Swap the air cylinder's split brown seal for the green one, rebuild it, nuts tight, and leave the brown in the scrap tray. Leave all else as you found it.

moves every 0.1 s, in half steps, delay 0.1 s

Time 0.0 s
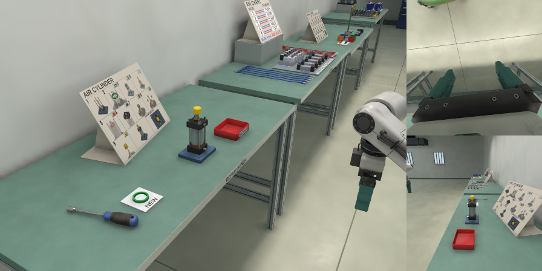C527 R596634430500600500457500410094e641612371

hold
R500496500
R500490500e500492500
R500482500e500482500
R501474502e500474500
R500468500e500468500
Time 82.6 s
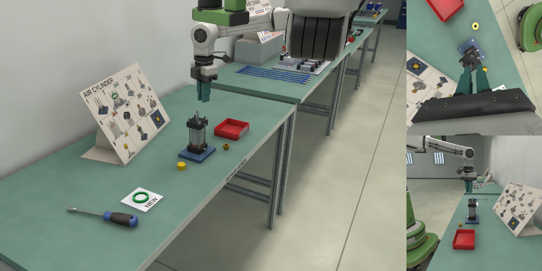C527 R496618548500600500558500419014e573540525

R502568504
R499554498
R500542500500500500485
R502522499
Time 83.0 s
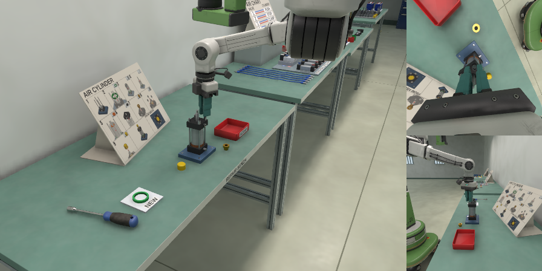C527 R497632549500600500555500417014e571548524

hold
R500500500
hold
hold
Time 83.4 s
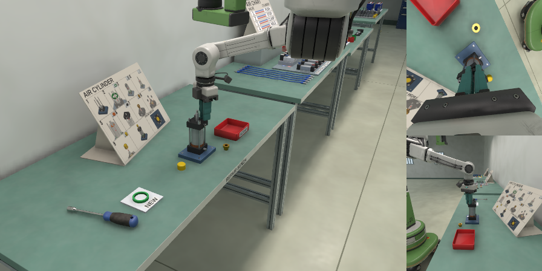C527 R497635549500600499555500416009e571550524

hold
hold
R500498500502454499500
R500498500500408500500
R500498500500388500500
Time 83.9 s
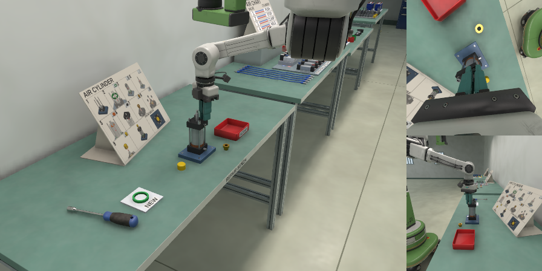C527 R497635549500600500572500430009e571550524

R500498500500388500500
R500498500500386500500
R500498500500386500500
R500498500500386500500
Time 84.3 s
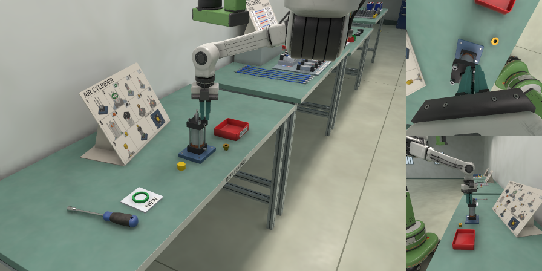C527 R497635549500600500600500504009e570548525

R500498500500386500500e502502499
R500498500500386500500
R500498500500386500500
R500498500500386500500
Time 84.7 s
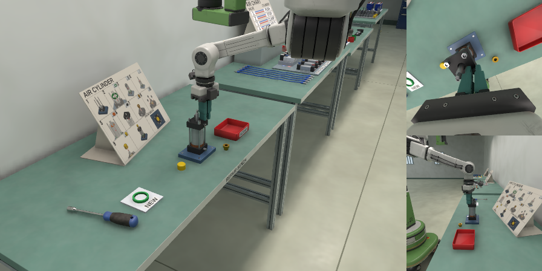C527 R497635549500600500557500582009e570547525

R500498500500386500500
R500498500500386500500
R500498500500386500500
R500498500500386500500
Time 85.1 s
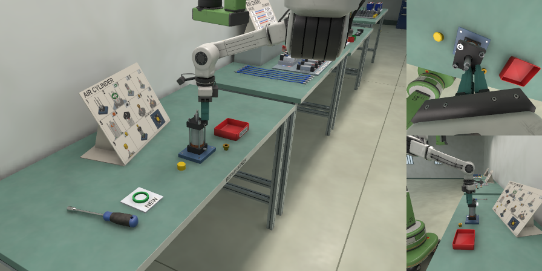C527 R497635549500600500479500598009e570546525

R500498500500386500500
R500498500500386500500
R500498500500386500500
R500498500500386500500
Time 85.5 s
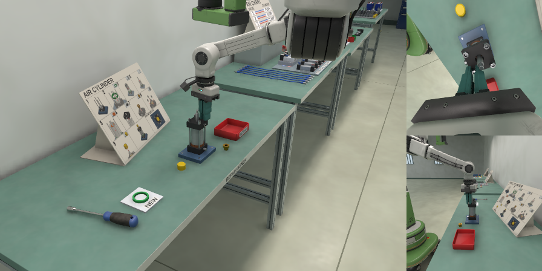C527 R497635549500600500420500559009e570546525

R500498500500388500500
R500498500500388500500
R500498500500386500500
R500498500500386500500
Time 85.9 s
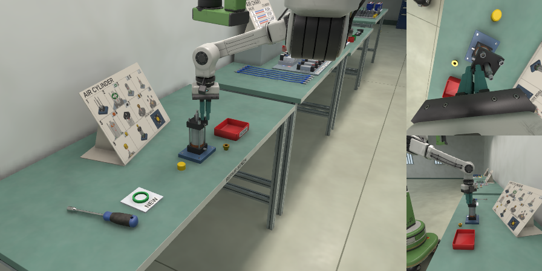C527 R497635549500600500402500482009e570545525

R500498500502394499510
R500498500502432499505
R500500500500472500500e502506499
hold
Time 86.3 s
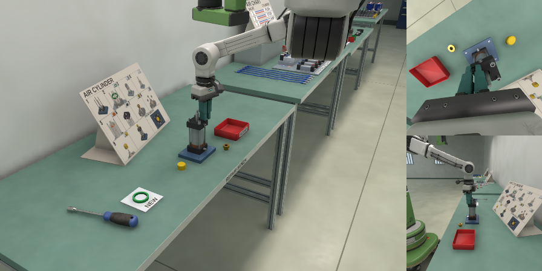C527 R497635549500600500429500429009e569544525

R500500500
R500498500
R500498500500508500500
R500498500500546500500
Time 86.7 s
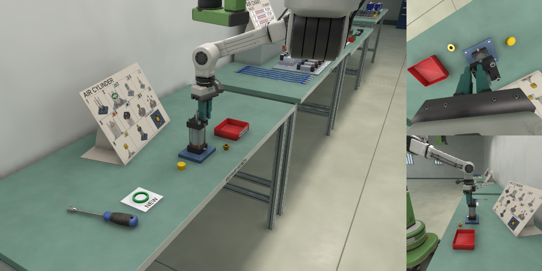C527 R497635549500600500430500429014e569545525

R500500500500586500500
R500500500500606500500
R502500499500610500500
R502500499500612500500
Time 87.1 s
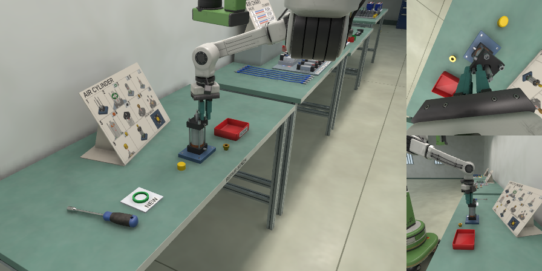C527 R497635549500600500400500491014e569545525

R500500500500612500500
R500498500500612500500
R500498500500612500500e504508498
R500498500500612500500
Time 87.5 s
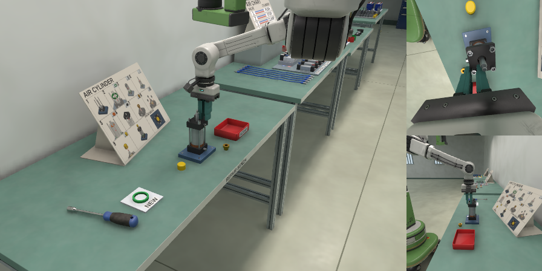C527 R497635549500600500419500558014e569545525

R500500500500612500500
R500500500500612500500
R500500500501612502500
R500500500501612502500
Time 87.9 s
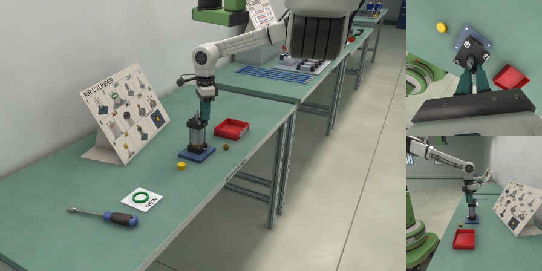C527 R497635549500600500486500599014e570546525

R499500498500612500500
R499498498500612500500
R500498500500612500500
R502498499500612500500
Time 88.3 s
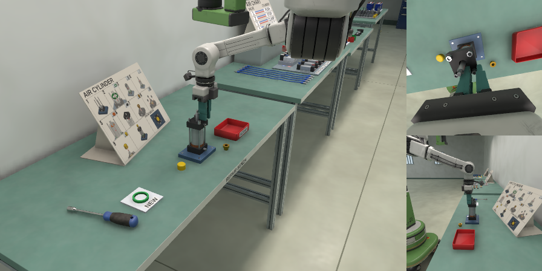C527 R497635549500600500562500579014e570547525

R500500500500612500500e505508497
R500500500500610500500
R500500500500610500500
R500500500500612500500
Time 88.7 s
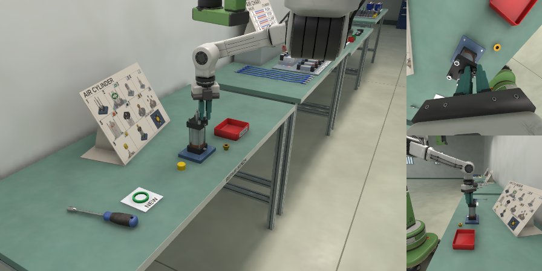C527 R497635549500600500599500511014e571548524

R500500500500612500500
R502498499500612500500
R502498499500612500486
R499498498500612500500
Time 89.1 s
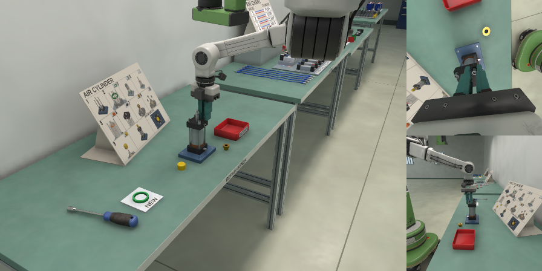C527 R497635549500600500577500436014e571549524

R499500498500604500500e499514498
R500500500500568500500
hold
hold
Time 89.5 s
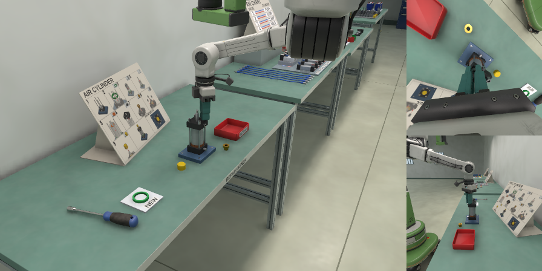C527 R497635549500600500527500404009e571551524

hold
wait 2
R500500500500456500500
R500500500500412500500
R500500500500392500500
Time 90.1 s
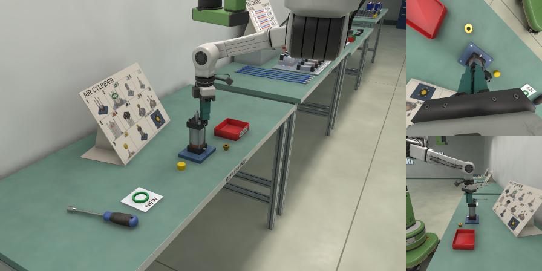C527 R497635549500600500537500407009e571550524

R500500500500390500500
R501500502500390500500
R501500502500390500500
R501500502500390500500
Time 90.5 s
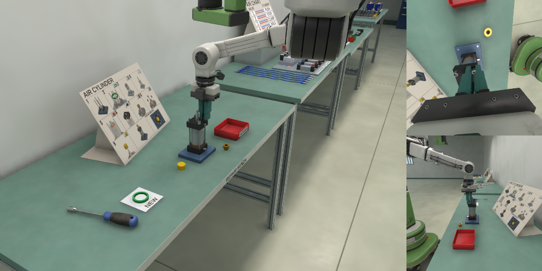C527 R497635549500600500595500470009e571549524

R500500500500390500500
R500500500502390499500
R498500501503390501500
R498500501500390500500
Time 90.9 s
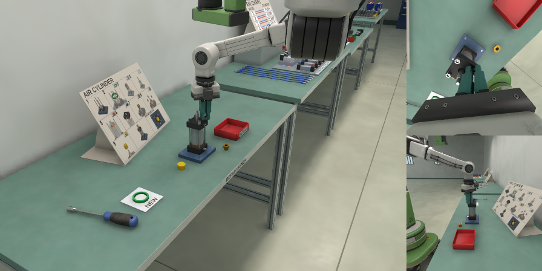C527 R497635549500600500593500538009e570547525

R498500501500390500500
R500500500500390500500
R500500500500390500500
R498500501500388500500
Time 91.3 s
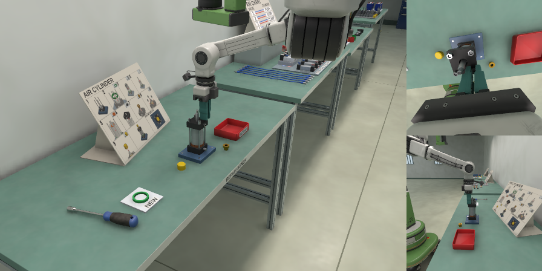C527 R497635549500600500538500592009e570546525

R498500501500388500500
R498500501500390500500
R500500500500390500500e502504499
R500500500500390500500
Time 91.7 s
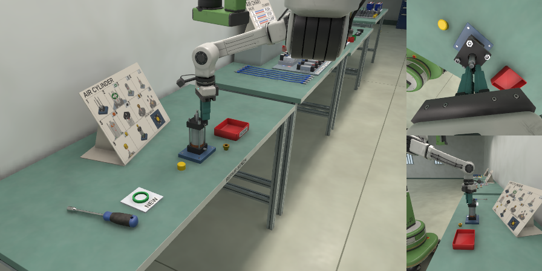C527 R497635549501600500460500592009e569545525

R500500500500390500500
R500500500500390500500
R500500500500390500500
R500500500500390500500
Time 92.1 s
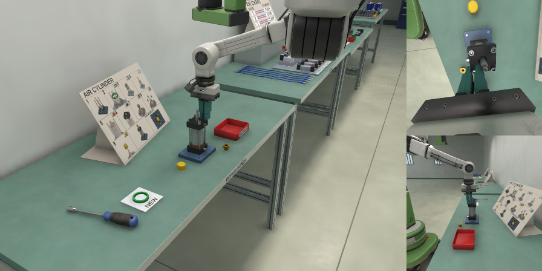C527 R497635549500600500407500536009e570545525

R500500500500390500500
R500500500500390500500
R500500500500396500510
R500500500500434500505
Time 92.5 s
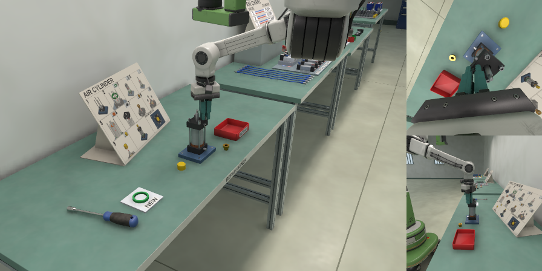C527 R497635549500600500409500459009e570545525

R500500500500474500500
hold
R500500500500508500500
R500498500500546500500
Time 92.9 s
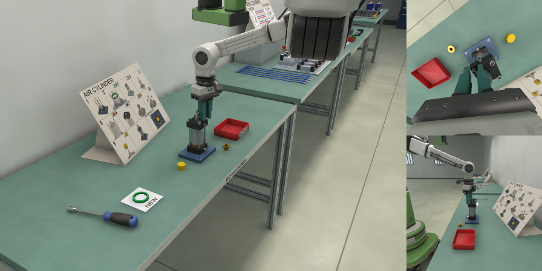C527 R497635549500600500425500434014e569544525

R500498500500586500500
R500498500500606500500e504508498
R500500500500612500500
R502500499500612500500
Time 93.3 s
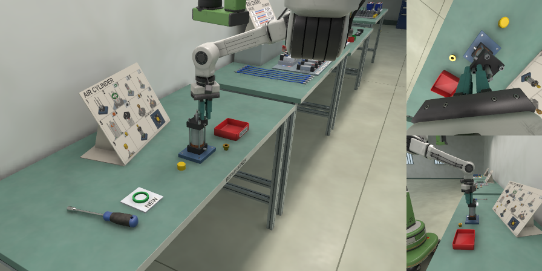C527 R497635549500600500402500479014e569545525

R499500498500612500500
R499500498500612500500
R500500500500612500500
R500498500501612502500
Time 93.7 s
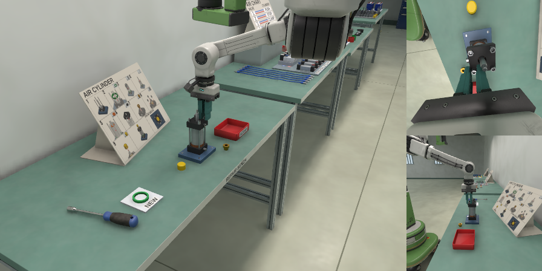C527 R497635549500600500417500556014e569546525

R500498500501612502500
R502500499500612500500
R502500499500612500500
R500500500500612500500
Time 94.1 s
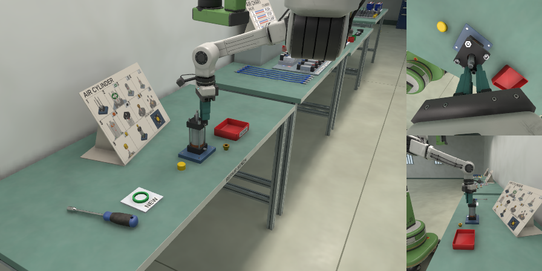C527 R497635549500600500483500599014e570546525

R500498500500612500500
R499500498500610500500
R500500500500610500500e505510497
R500500500500612500500
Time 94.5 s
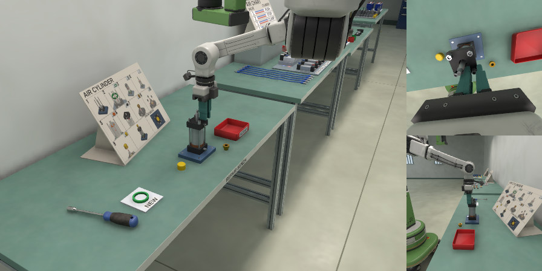C527 R497635549500600500559500581014e570546525

R500498500500612500500
R500498500500612500500
R500500500500612500500
R500500500500612500500
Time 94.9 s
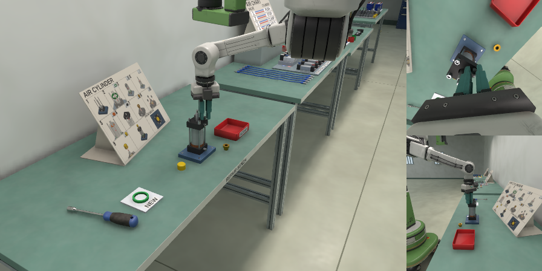C527 R497635549500600500599500513014e570548525

R500500500500612500500
R502498499502612499500
R502498499502612499486
R500498500500612500500
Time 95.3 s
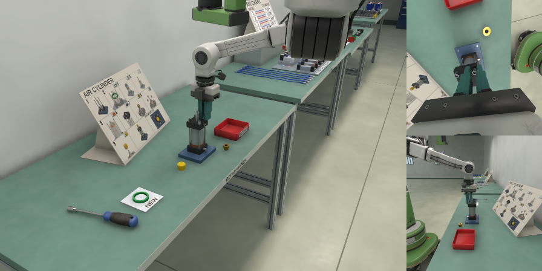C527 R497635549500600500578500438014e571549524

R500500500498604501500
R500500500500566500500e505510497
R500500500500526500500
hold
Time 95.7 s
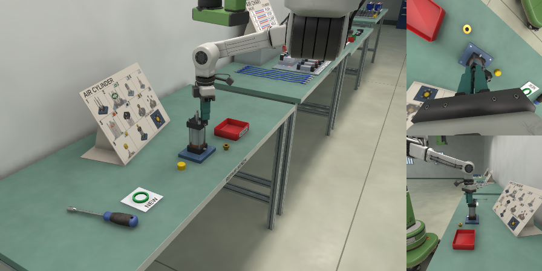C527 R497635549500600500522500402009e571550524

hold
hold
hold
R500500500501456502500
R498500501501410502500
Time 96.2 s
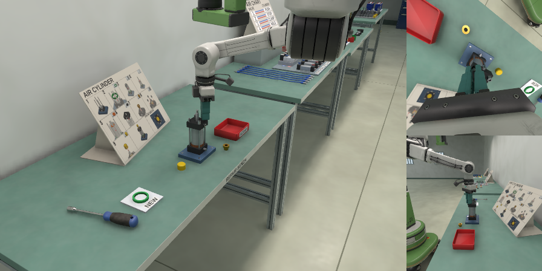C527 R497635549500600499522499402009e571551524

R500500500500390500500
R500500500502388499500
R500500500502388499500
R500500500500388500500
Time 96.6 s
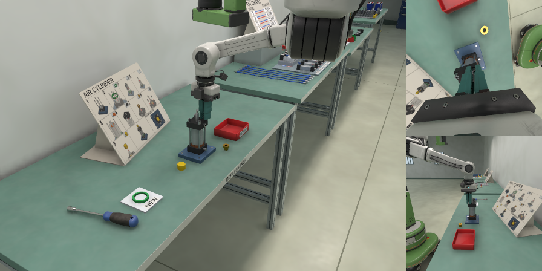C527 R497635549500600500589500455009e571549524

R500500500500388500500
R500500500500388500500
R500500500500388500500
R500500500500390500500
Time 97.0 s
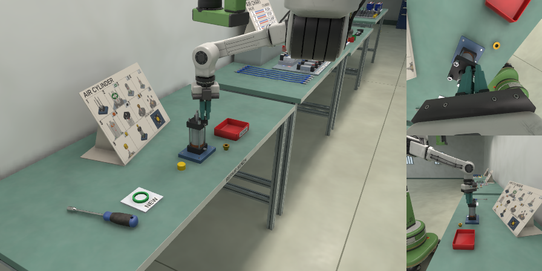C527 R497635549500600500594500533009e570547525

R500500500500390500500
R500500500500388500500
R500500500500388500500
R500500500500388500500
